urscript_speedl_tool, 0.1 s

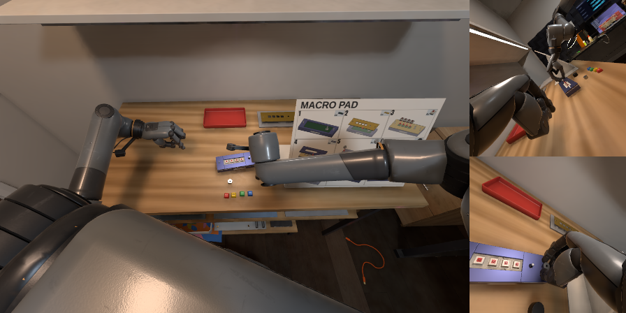R 85 554 379, 0 100 0, 28 0 96, 10, tips 17 34 122, 25 62 125, 6 59 124, -13 42 57. L -195 529 406, 53 85 6, -84 53 -10, 0, tips 23 -44 81, 23 -47 124, 6 -44 75, -13 -41 67. Head 22 56. Camera 595, 0 83 56, 100 0 0

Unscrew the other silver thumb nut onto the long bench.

speedl(in_tool([0.000, 0.000, 0.000, -0.01, -0.03, 1.06]), a=5) # right
rq_move(234) # right
set_thumb([0.000, 0.000, 0.000]) # right
set_index([0.000, 0.000, 0.000]) # right
set_middle([0.000, 0.000, 0.000]) # right
set_ring([0.000, 0.000, 0.000]) # right
speedl(in_tool([0.000, 0.000, 0.000, 0.00, 0.00, 0.00]), a=5) # left
rq_move(255) # left
set_thumb([0.000, 0.000, 0.000]) # left
set_index([0.000, 0.000, 0.000]) # left
set_middle([0.000, 0.000, 0.000]) # left
set_ring([0.000, 0.000, 0.000]) # left
set_head([0.00, 0.00])
